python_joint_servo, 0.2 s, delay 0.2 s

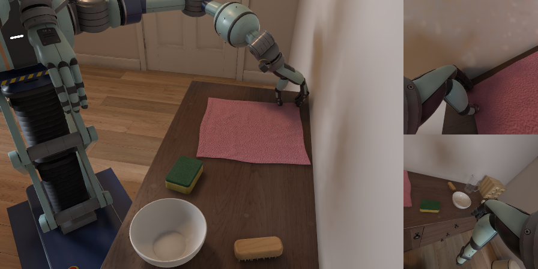R joints 110 13 -79 110 -104 102 -86, 451 46 1046, 0 0 -100, 100 0 0, 96, tips 15 -12 123, 21 106 124, 4 106 125, -13 107 122. L joints 83 87 -92 86 55 -60 66, 486 689 817, 2 3 -100, -58 -81 -4, 40, tips 15 -19 124, 21 -74 125, 4 -74 125, -12 -75 122. Torso joints 280. Camera 1125 -66 1418, -66 43 -61, 54 84 0
right.servo_j([1.919, 0.235, -1.375, 1.928, -1.817, 1.784, -1.504])
right.gripper.move(0.096)
right.move_thumb(0.015, -0.012, 0.123)
right.move_index(0.021, 0.106, 0.124)
right.move_middle(0.004, 0.106, 0.125)
right.move_ring(-0.013, 0.107, 0.122)
left.servo_j([1.448, 1.527, -1.609, 1.508, 0.952, -1.040, 1.152])
left.gripper.move(0.040)
left.move_thumb(0.015, -0.019, 0.124)
left.move_index(0.021, -0.074, 0.125)
left.move_middle(0.004, -0.074, 0.125)
left.move_ring(-0.012, -0.075, 0.122)
torso.move(0.280)

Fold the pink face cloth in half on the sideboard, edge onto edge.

right.servo_j([1.919, 0.232, -1.376, 1.924, -1.818, 1.783, -1.506])
left.servo_j([1.441, 1.526, -1.613, 1.509, 0.949, -1.032, 1.161])
left.gripper.move(0.032)
left.move_thumb(0.015, -0.023, 0.124)
left.move_index(0.021, -0.069, 0.125)
left.move_middle(0.004, -0.070, 0.125)
left.move_ring(-0.012, -0.070, 0.122)
